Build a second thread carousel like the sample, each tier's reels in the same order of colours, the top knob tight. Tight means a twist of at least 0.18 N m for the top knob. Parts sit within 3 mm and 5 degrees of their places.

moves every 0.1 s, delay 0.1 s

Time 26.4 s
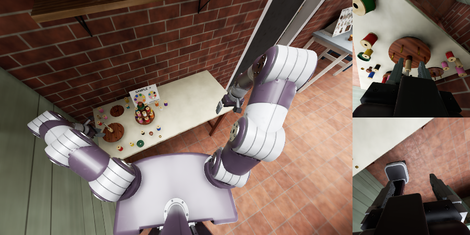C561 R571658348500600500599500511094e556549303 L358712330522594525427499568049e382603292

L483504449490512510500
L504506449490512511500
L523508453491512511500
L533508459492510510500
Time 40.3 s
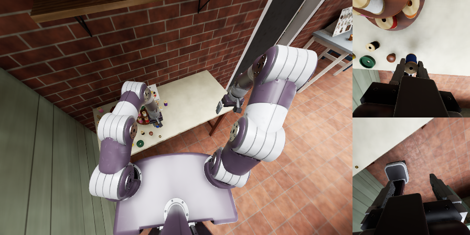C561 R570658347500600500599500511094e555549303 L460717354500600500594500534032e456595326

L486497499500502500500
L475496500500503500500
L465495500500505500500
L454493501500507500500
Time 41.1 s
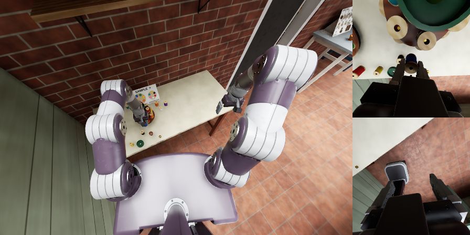C561 R571658347500600500599500511094e555549303 L426713355501600500599499517032e432593325

L441492498500509501500
L441492499500509501500
L442492501500509501500
L444492502500509501500
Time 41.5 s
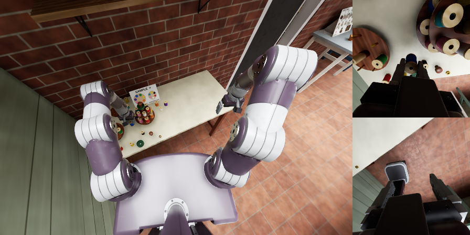C561 R571658347500600500599500511094e556549303 L405710355501600500600499505032e417593321

L447493501500508501500
L456494500500507501500
L466495499500506501500
L480500499
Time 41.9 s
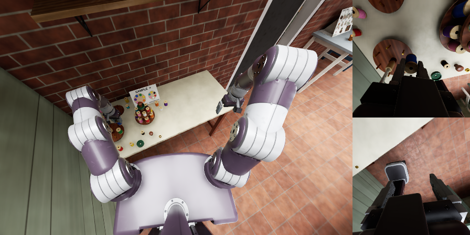C561 R571658347500600500599500511094e556549303 L384707355501600500600499494032e407597317

L492504499501501501500
L498504500
hold
L501499499
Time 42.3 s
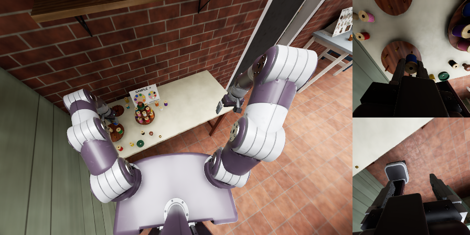C561 R571658347500600500599500511094e556549303 L380709355500600501600500492032e405599317

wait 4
L501499499
hold
hold
L501506500499500500500
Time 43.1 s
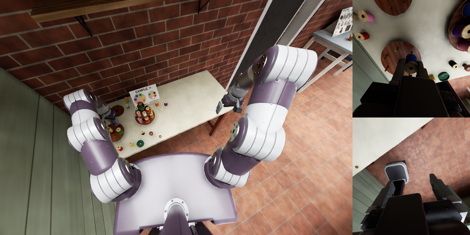C561 R571658347500600500599500511094e556549303 L380709355500600501600500492032e406599317

L501513500498500500500
L501511500
L501506500
L501504499
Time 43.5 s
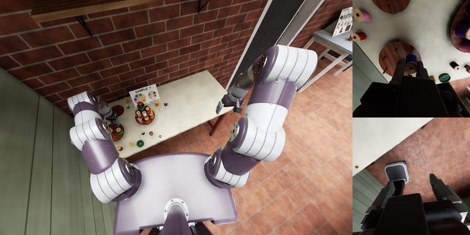C561 R571658347500600500599500511094e556549303 L381713356500600499600500492032e406604318

L501503498
L500501498
hold
hold
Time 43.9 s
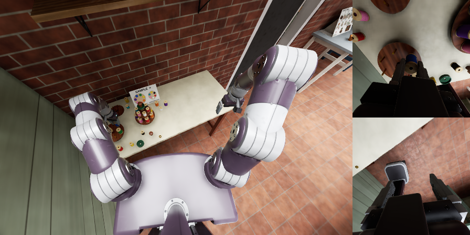C561 R571658347500600500599500511094e556549303 L381715355500600499600500492032e405604318

hold
L501504500
L501509500
L500513499
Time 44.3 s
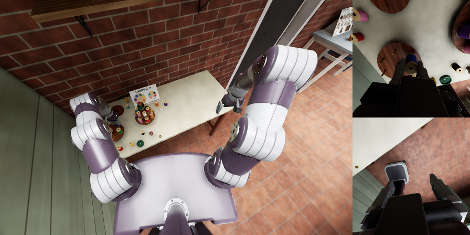C561 R571658347500600500599500511094e556549303 L381718356500600499600500492032e405607318

L499513500
L500511499
L501506499501500500515
L501502499500500500509
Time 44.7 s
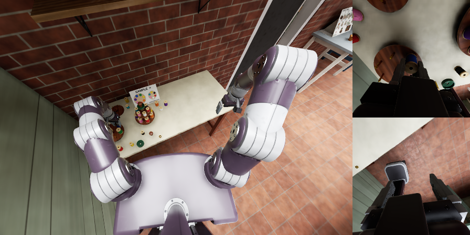C561 R571658347500600500599500511094e556549303 L381722356500600499600500492047e405611318

L501500499500500500500
hold
L500498499
L500494498
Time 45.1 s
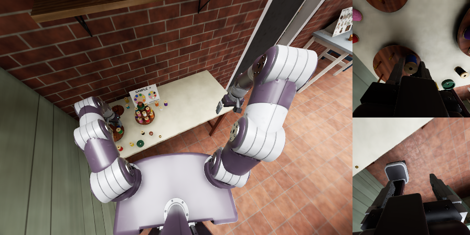C561 R571658347500600500599500511094e556549303 L381722356500600499600500492041e405611318

L501489498
L501479499
L502469498
L503460494500502500500
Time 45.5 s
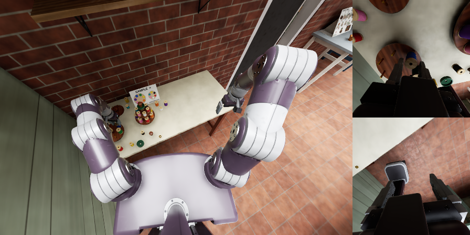C561 R571658347500600500599500511094e556549303 L381714355500600499600500492041e406603317

L506458489500503500504
L510468480500505499500
L513482471499507499504
L514497461499510500500
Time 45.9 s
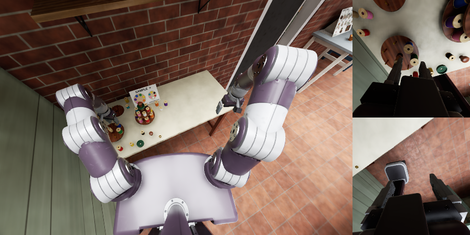C561 R571658347500600500599500511094e555549303 L385701348500600500599500485048e407587313

L514508453500512500500
Re500501501 L512516448500512500500e491493490
L509519448500512500500
L508520449500512500500
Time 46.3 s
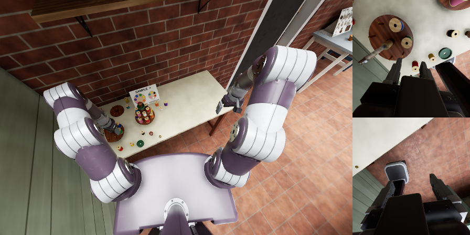C561 R571658348500600500599500511094e556549303 L390708325500600500594501465048e404584308

L507521452500512500500
L505524465500509500500
L502525479500505500500
L500520491
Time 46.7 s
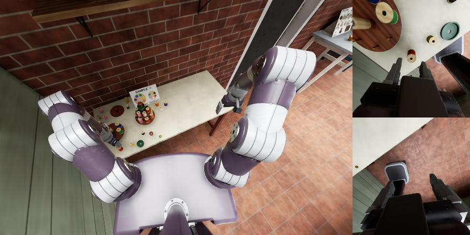C561 R571658348500600500599500511094e556549304 L392718313500600501589501455048e399591305

Re500500499 L499513497e499514498
L500506499500500500500
hold
hold
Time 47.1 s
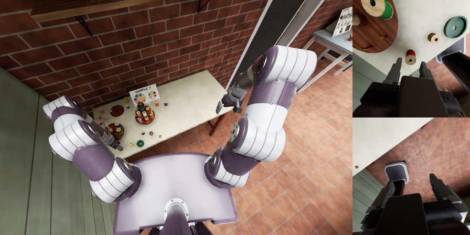C561 R571658348500600500599500511094e556549303 L392721312500600500589501454048e398594304

hold
L500503500
Re500501501 L500508500e496508505
L500514500e495514507
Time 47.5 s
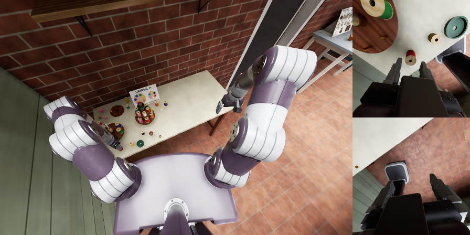C561 R571658348500600500599500511094e555549303 L392724312500600500589500454048e398596305

L500518500e495519506
L499516500
L499511499
hold
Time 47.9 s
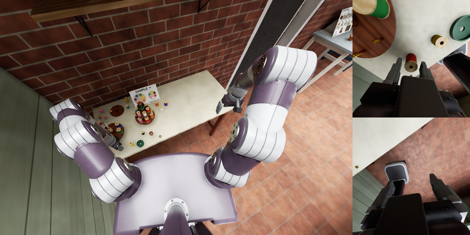C561 R571658348500600500599500511094e556549303 L391730312500600500589500455048e396602307

L501501499
hold
L501499500500500500481
hold
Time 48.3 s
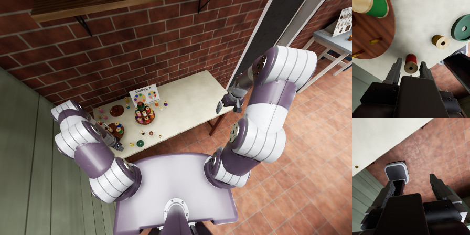C561 R571658348500600500599500511094e556549303 L391730312500600500589500454033e396603307

hold
hold
L500499499500500500490
hold
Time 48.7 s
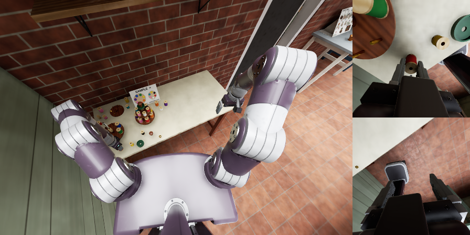C561 R571658348500600500599500511094e556549303 L391730312500600500589500454032e396603307

hold
L501494499
L501487499
L500476499
